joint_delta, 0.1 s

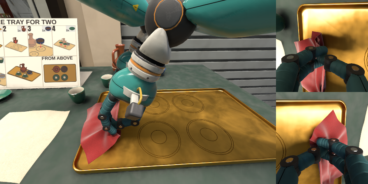R joints 84 26 -83 95 88 -55 -25, 360 121 46, -13 42 -90, -26 86 44, 0, tips 0 2 140, 12 -1 143, -12 0 143. L joints 93 32 -96 75 -90 92 -11, 481 158 47, -13 41 -90, 27 -86 -43, 0, tips 0 -1 141, 12 1 142, -12 -1 143. Torso joints 480. Base. Head 14 32. Camera 195 22 257, 82 20 -53, 24 -97 0

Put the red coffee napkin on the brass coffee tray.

R491509498499501503486500t500518487i500486491m500484490 L495479499468497497489500t500481487i500514491m500517490 B500500500
